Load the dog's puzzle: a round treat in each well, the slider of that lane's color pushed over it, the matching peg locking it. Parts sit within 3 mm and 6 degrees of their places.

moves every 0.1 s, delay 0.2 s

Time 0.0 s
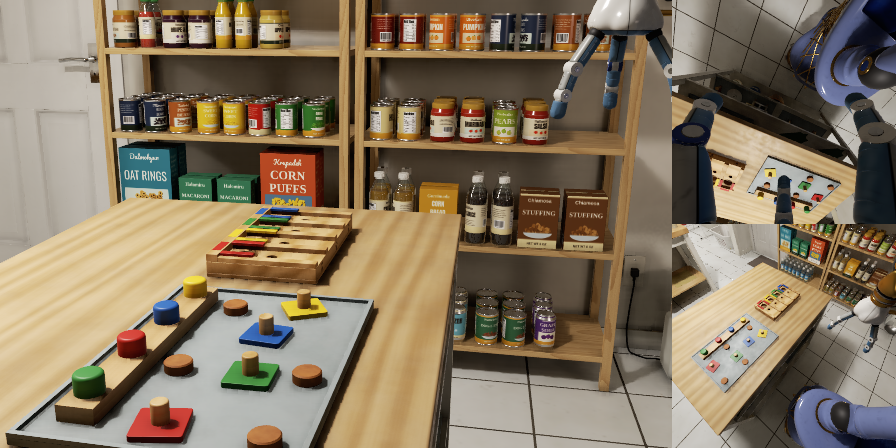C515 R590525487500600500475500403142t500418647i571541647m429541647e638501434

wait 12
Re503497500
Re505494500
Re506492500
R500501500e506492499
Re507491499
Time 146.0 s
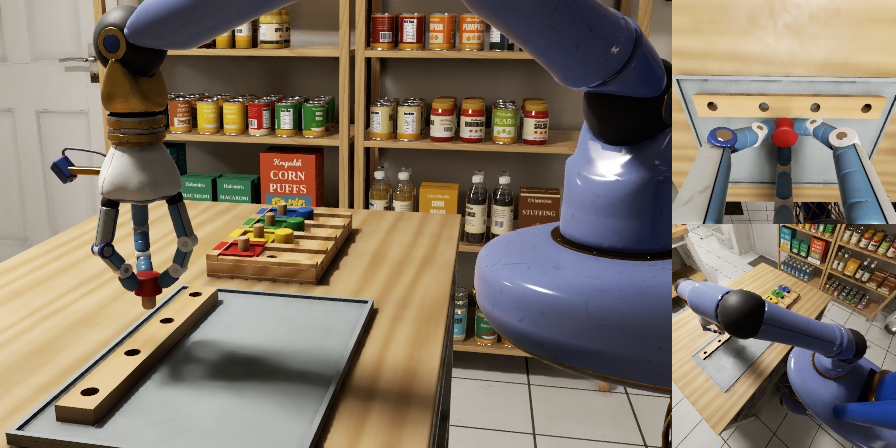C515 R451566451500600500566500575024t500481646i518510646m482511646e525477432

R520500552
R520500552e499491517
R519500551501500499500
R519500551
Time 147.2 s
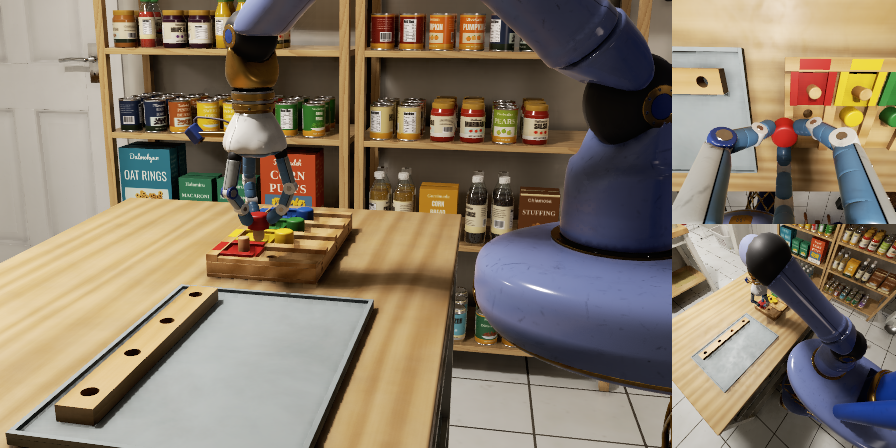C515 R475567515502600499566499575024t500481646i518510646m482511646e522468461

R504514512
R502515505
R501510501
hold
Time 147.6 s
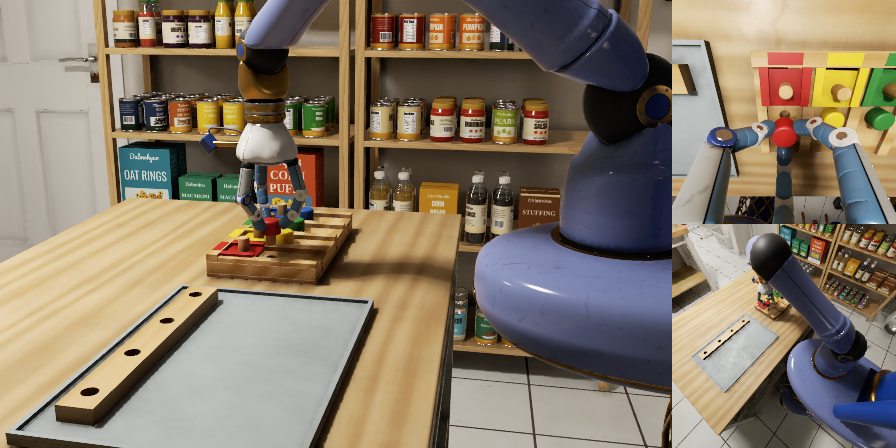C515 R477573521502600500566499575024t500481646i518510646m482511646e520471466

hold
Ri479490488
hold
hold
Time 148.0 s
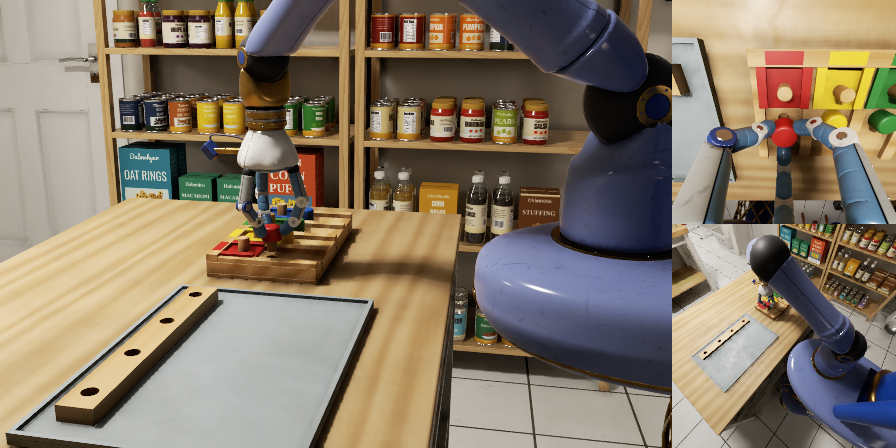C515 R477574521502600500566499575024t500481646i518510646m482511646e520471466

R500502500
R500504499501500500500
R500505499
R500504500e497504497
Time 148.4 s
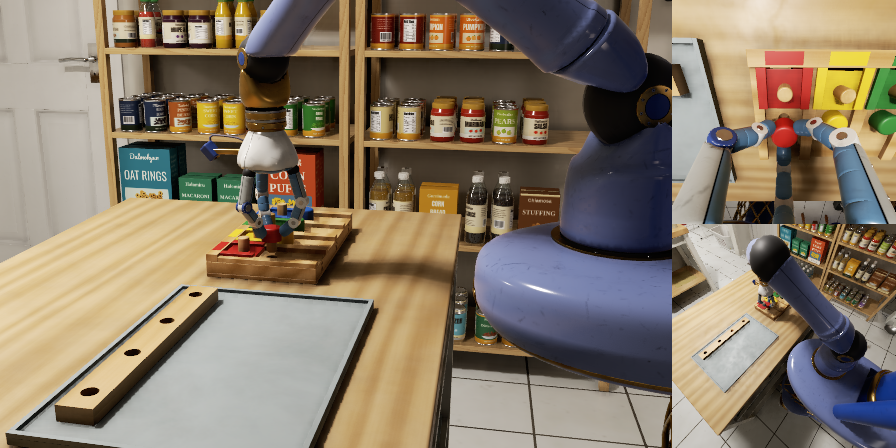C515 R477575521502600500566498575024t500481646i517510646m481511646e519472466

R500504501
R500504500
R500505500
R500506500
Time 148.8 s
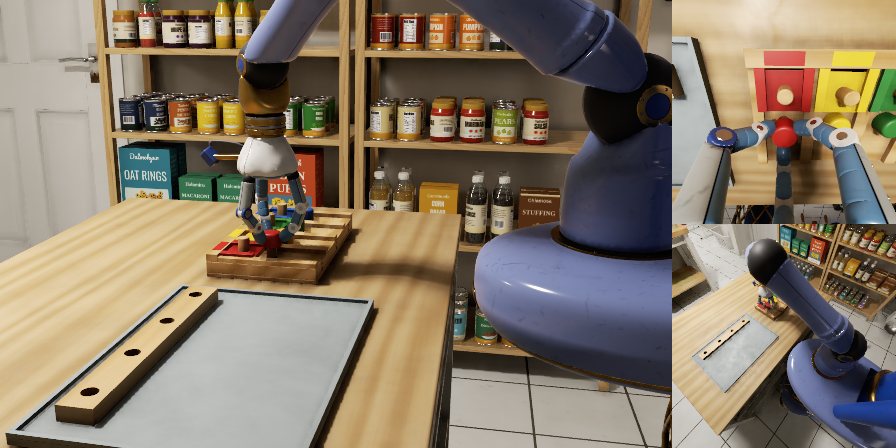C515 R477577521502600501566498575024t500481646i517510646m481510646e518473465

hold
hold
hold
R501503500
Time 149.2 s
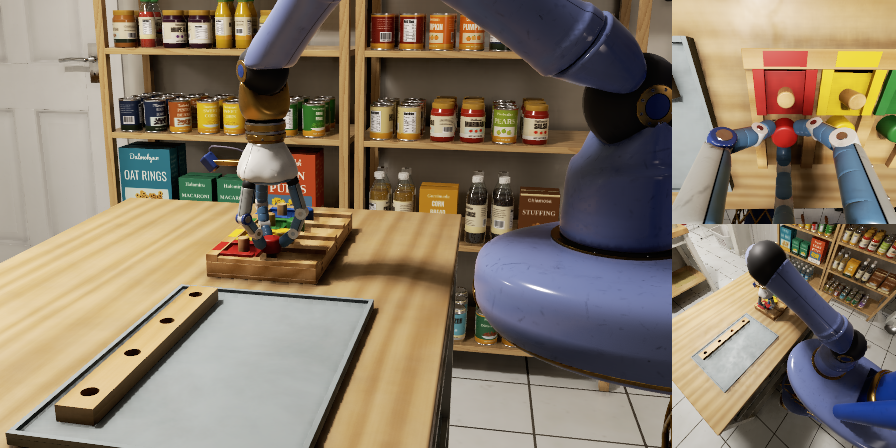C515 R477578521502600501566498575024t500481646i517511646m481510646e518474465

R501506500
R500506500m520490489
R500504500t500511495i484492492m516493493
Rt500504499i494497498m505497498
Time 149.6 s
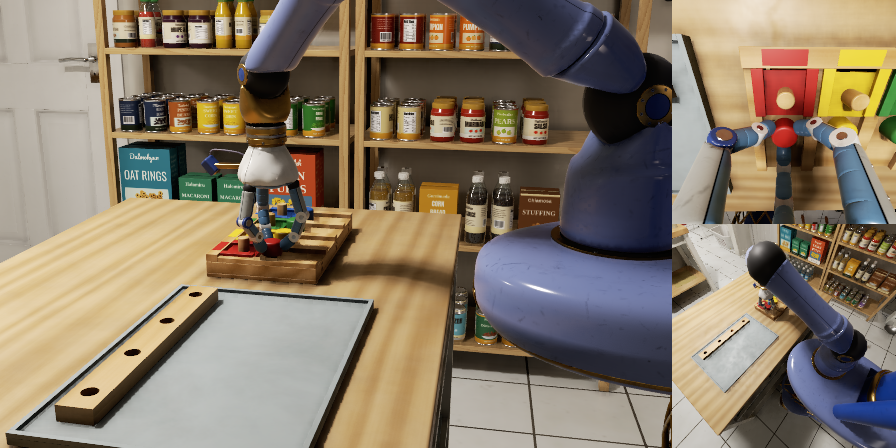C515 R477580521502600501566498575024t500481646i517511646m481511646e517475466

Rt500499500i501500500m499500500
Rt500499500i501501500m499500500
Rt500498500i501501500m499501500
Rt500498500i501501500m499501500
Rt500495500i504502500m497502500
Rm497502500
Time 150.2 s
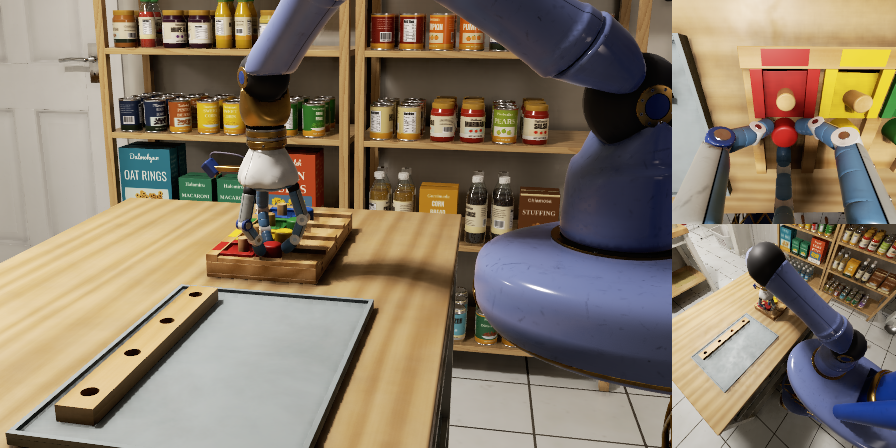C515 R477581521502600501566498575030t500478647i520512647m479512647e517475466

hold
Rt500498500
Rt500498500
R499498500i502500500
R500488500t500498500
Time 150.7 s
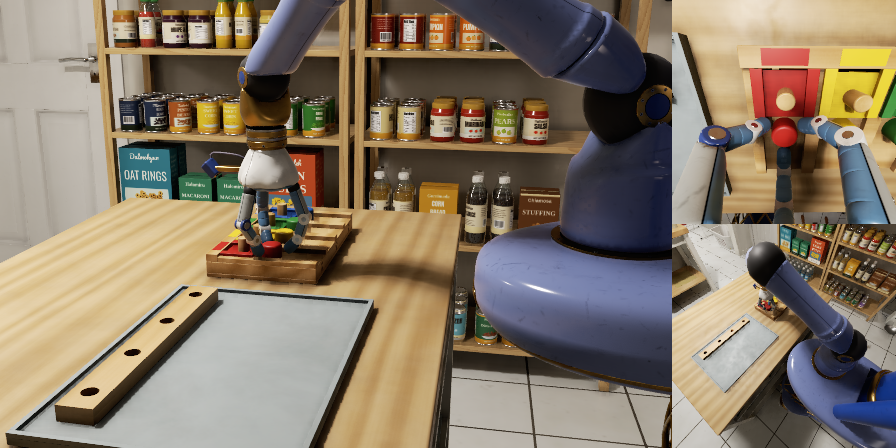C515 R477581521502600501566498575037t500474646i522513647m476514647e517475466

R501477500
R504466498m501500500
R508458495t500497500i503502500m498501500
R516458491499501500500t500492500i507505500m493504500
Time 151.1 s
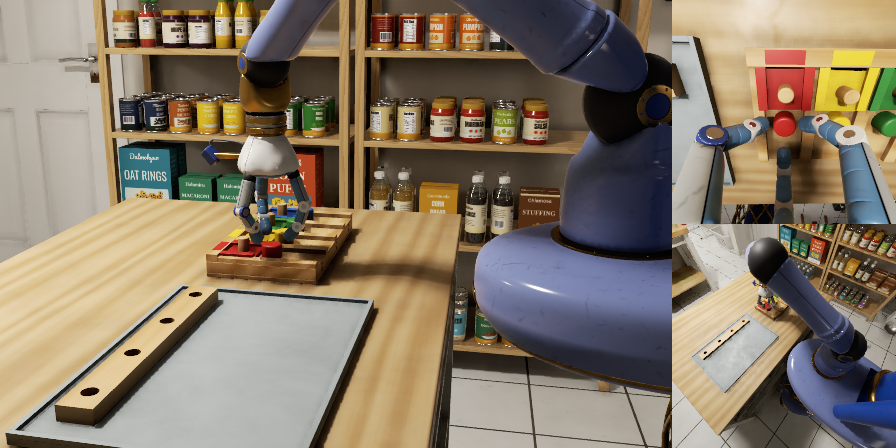C515 R477572521502600501566498575039t500472646i524513647m476514647e521470464

R521462490499501501500t500487500i512507500m488507500
R520472491t500488500i511506500m489507500
R516483493
R508492497
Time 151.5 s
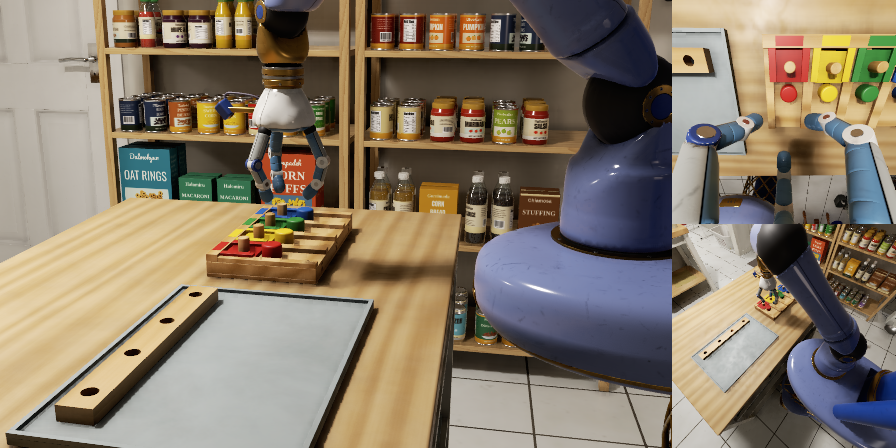C515 R485556517500600500566500575062t500460646i534520647m466520647e532458461

hold
R500500500m499500500
hold
hold
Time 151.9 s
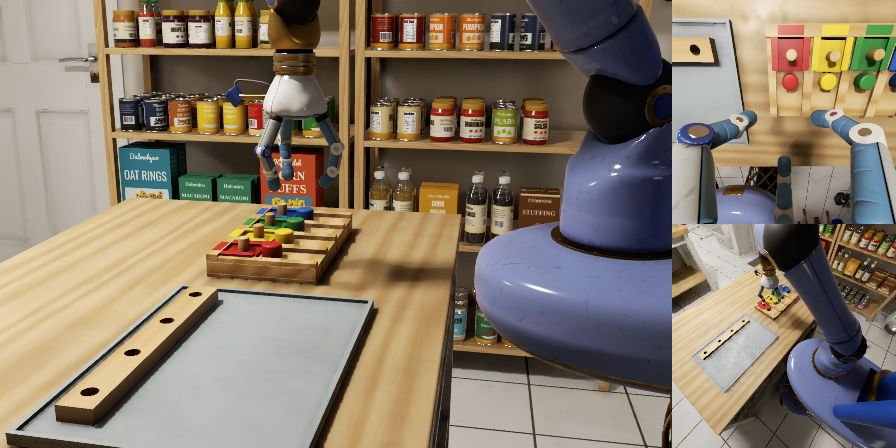C515 R487554516500600500566500575069t500457646i537521647m463522647e534456460

hold
hold
hold
hold
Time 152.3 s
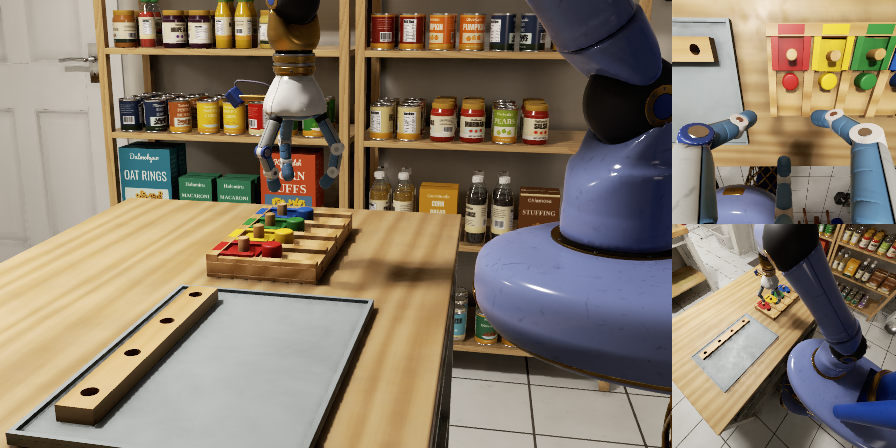C515 R487554516501600500566500575069t500457646i537521647m463521647e534456460

hold
hold
hold
hold
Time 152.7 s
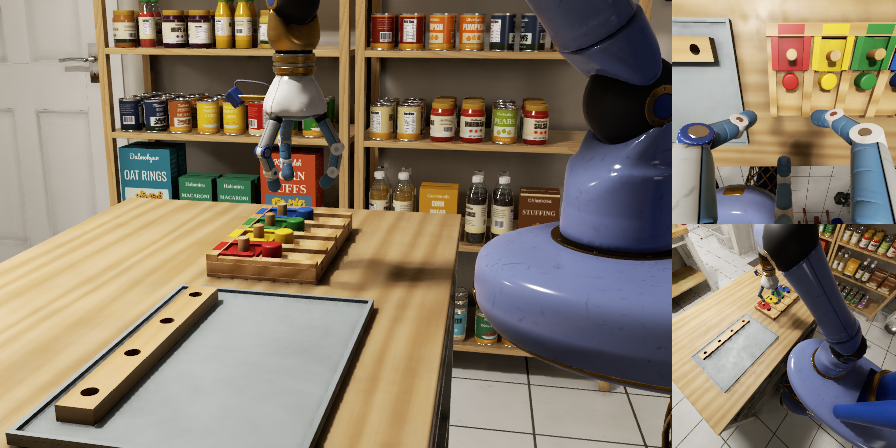C515 R487554516501600500566500575069t500457646i537521647m463521647e534456460

done
